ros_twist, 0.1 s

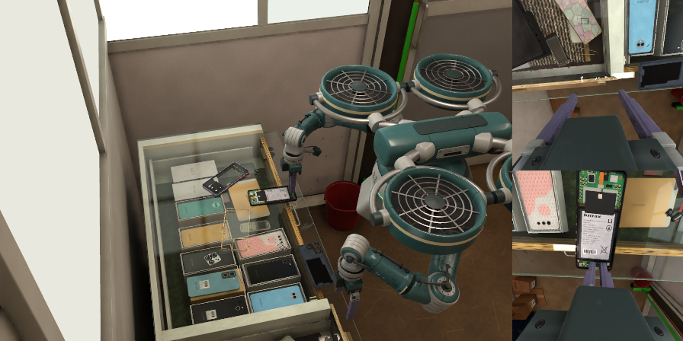R 334 -231 21, 0 0 -100, -5 -100 0, 8. L 330 278 77, 0 0 -100, 0 -100 0, 80. Camera 737 997 1305, -16 -71 -68, -98 22 0

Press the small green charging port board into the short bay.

right_twist: {linear: {x: 0.002, y: -0.002, z: -0.024}, angular: {x: 0.00, y: 0.00, z: 0.00}}
right_gripper: {position: 0.006}
left_twist: {linear: {x: 0.000, y: 0.000, z: 0.000}, angular: {x: 0.00, y: 0.00, z: 0.00}}
left_gripper: {position: 0.080}
